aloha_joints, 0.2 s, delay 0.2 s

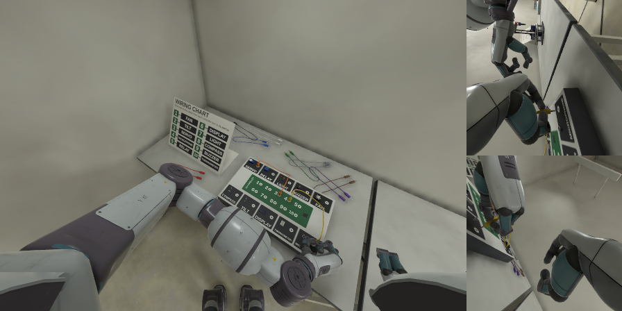R joints 40 91 -128 130 -87 -103 115, 192 -482 137, 71 -42 -56, 68 23 70, 5, tips 24 40 133, 26 77 136, 9 54 93. L joints 64 3 -121 120 -25 -69 24, 259 -316 81, 76 -27 -58, 25 96 -12, 0, tips 25 -45 133, 27 -71 135, 9 -56 78. Torso joints 546. Base. Head 0 51. Camera 134 0 740, 63 0 -78, 0 -100 0
[1.117, 0.061, -2.104, 2.097, -0.439, -1.209, 0.423, 0.00, 0.025, -0.045, 0.133, 0.027, -0.071, 0.135, 0.009, -0.056, 0.078, 0.694, 1.581, -2.235, 2.274, -1.515, -1.805, 2.012, 0.04, 0.024, 0.040, 0.133, 0.026, 0.077, 0.136, 0.009, 0.054, 0.093, 0.546, 0.000, 0.000, 0.000, 0.000, 0.888]

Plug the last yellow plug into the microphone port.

[1.065, 0.092, -2.061, 2.095, -0.450, -1.178, 0.363, 0.00, 0.026, -0.050, 0.131, 0.027, -0.067, 0.133, 0.009, -0.056, 0.079, 0.694, 1.581, -2.234, 2.275, -1.515, -1.805, 2.012, 0.04, 0.024, 0.040, 0.133, 0.027, 0.077, 0.136, 0.009, 0.054, 0.092, 0.546, 0.000, 0.000, 0.000, -0.001, 0.885]
